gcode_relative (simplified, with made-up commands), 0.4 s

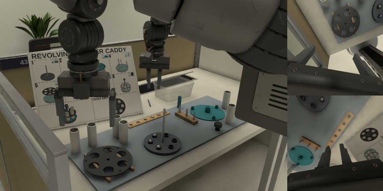R 595 -128 905, -1 0 -100, 77 64 0, 27. L 451 270 955, 0 0 -100, -71 -71 0, 110. Base. Camera -41 581 1268, 64 -66 -39, -71 -70 3

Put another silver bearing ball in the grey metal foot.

T1 G91 G1 X2.4 Y-1.5 Z-80.9 A0.2 B0.1 C0.0 S23.6
